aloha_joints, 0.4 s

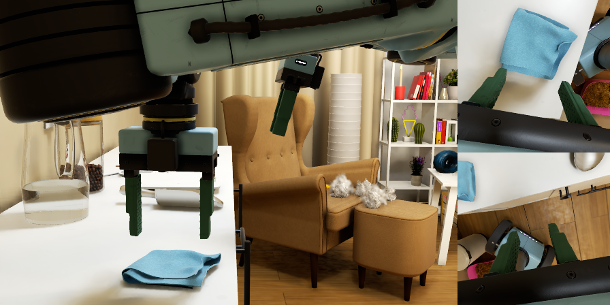R joints 90 16 -82 105 -97 86 -136, 408 33 996, 17 20 -97, 70 -72 -3, 43. L joints 63 69 -69 124 79 -92 3, 355 306 894, 1 0 -100, -77 -63 -1, 76. Torso joints 254. Camera -109 669 1069, 70 -70 -14, -71 -71 0
[1.099, 1.196, -1.198, 2.166, 1.387, -1.597, 0.048, 0.69, 1.571, 0.287, -1.432, 1.832, -1.698, 1.501, -2.367, 0.39, 0.254]

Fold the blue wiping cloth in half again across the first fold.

[1.206, 1.189, -1.187, 2.141, 1.484, -1.669, 0.035, 0.93, 1.571, 0.287, -1.432, 1.832, -1.698, 1.500, -2.367, 0.39, 0.254]
